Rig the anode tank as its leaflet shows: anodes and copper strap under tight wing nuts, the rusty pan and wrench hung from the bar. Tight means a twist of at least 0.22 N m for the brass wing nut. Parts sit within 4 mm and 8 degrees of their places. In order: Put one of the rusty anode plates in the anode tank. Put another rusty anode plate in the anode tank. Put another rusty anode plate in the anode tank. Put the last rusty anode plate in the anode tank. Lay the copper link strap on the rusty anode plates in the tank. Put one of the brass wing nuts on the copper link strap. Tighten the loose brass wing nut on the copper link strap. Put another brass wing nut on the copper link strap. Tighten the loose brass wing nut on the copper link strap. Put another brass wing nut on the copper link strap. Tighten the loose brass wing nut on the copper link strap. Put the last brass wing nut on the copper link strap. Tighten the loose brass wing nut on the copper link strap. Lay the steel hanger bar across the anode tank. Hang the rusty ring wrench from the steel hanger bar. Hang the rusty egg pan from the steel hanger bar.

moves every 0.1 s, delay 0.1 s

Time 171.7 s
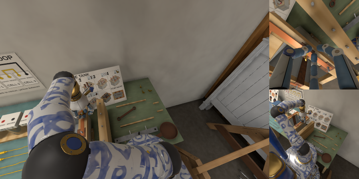C548 R430635327506600502545499411017t500484646i515508646m485508646e463563254

Rt500495502e489518491
hold
Rt500496502
Rt500491502i504503500m496502500
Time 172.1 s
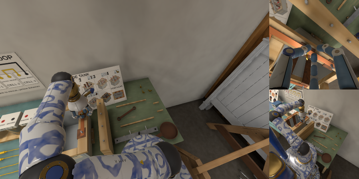C548 R429634326506600502541500409018t500483646i515508646m485508646e460567252

R498501501500498500500t500484501i509506500m491505500
R496501503500495500500t500480500i511506500m489506500
R491501505500489501500t500478501
R486502507500479501500t500477503
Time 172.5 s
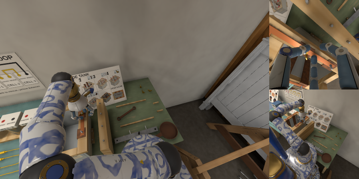C548 R428634327506600503547500412038t500476644i524514646m476514646e460567253

R485503507499462500500t500480503i502501500
R488502505500448500500t500494501e504491514
R495500503500442500500t500504500e508487511
R499499501500441500500t500512497i487493495m513493495e511484510
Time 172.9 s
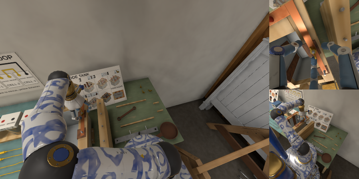C548 R425635328504600505592499461051t500459647i526515647m474514646e462563259

R499499500500441501500t500522493i475486487m525487488
R500499500500441501500t500527489i468482480m532482481
R500498501500442500500t500518493i480488487m525485484
R499498500500442500500t500490506i520512509m482510508e512487510
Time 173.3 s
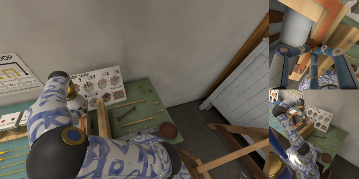C548 R427635329498600506589499545006t500486638i507504638m490503639e468556264

R497498499500441500500i525515510m479515509
R498499499500441500500t500482509i529514510m477516509
R499499501500441501500t500494502i524509505m492505502
R501499501500442501500t500501499i505500500m501500499e512490512
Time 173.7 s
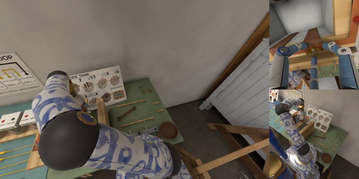C548 R427635330494600502523499597054t500468648i533520649m470517648e473551269

R501499500500442500500i496497498m504498498
R500499500500442500500t500501499i491495498m503498499
R500499500500442500500
R500499500500449500500i496498499e507495509
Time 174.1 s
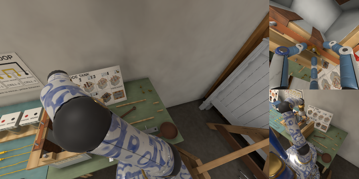C548 R426635332494600497441499581046t500470646i528516647m474515646e478547274

R500499499500470500500
R499499499500490500500i499499500
hold
hold
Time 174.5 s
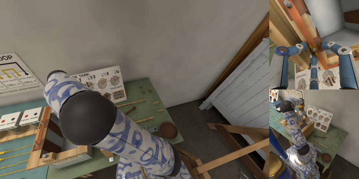C548 R425634332495600496422499563044t500470646i526515647m474515646e479547275

R501500500500520500500
R501500500500539500500
R500500500500547500500
R500500500500544500500e490507490
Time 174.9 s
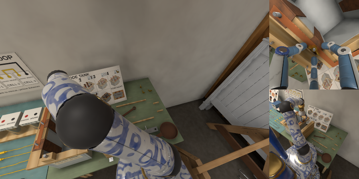C548 R426634332494600499457499590044t500470646i526515647m474515646e477548273

R500501500500528500500
hold
hold
R500499500
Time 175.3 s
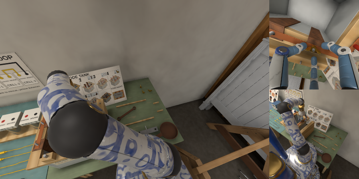C548 R426635331494600500481499598044t500470646i526515647m474515646e475549271

R499499500t500502500i497499500m502499500
R496500503t500507500i492496500m507496500
R492500506t500511500i489494500m510494500
R490500508500503500500t500502499i498498499m502499499
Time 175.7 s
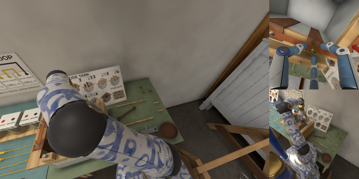C548 R425635332494600500481499598033t500474647i520512647m479512647e474550272

R491500509500508500500t500512496i486492494m513492494
R496500508500521501500t500520491i476486485m523487486
R502500508500533501500t500526487i470483479m530483480
R506500505500539500500t500517491i480489485m523487484
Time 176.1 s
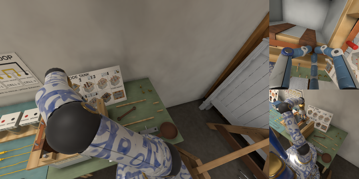C548 R423635335494600502509499600000t500491640i504501638m494504640e470553273

R507500503500541500500t500513493i483491488m519489486e493506492
R509500503500541500500t500512494i484492490m517490488e494506490
R510500502500538500500t500493504i506505505m495503504e495505491
R507500501500524500500t500501500i496500500m504498499
